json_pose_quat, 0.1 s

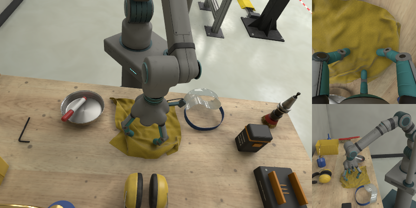R 357 434 19, 2 1 -100, 87 50 2, 87, tips 0 -56 178, 45 26 179, -45 26 179. Camera 666 662 654, -52 -36 -78, -70 70 15
{"arm": {"position": [0.357, 0.434, 0.019], "rotation": [0.007, 0.500, 0.866, 0.010], "gripper": 0.087, "thumb": [0.000, -0.056, 0.178], "index": [0.045, 0.026, 0.179], "middle": [-0.045, 0.026, 0.179]}}

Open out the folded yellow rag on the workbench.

{"arm": {"position": [0.359, 0.435, 0.017], "rotation": [0.009, 0.500, 0.866, 0.012], "gripper": 0.098, "thumb": [0.000, -0.064, 0.179], "index": [0.049, 0.028, 0.179], "middle": [-0.049, 0.028, 0.179]}}
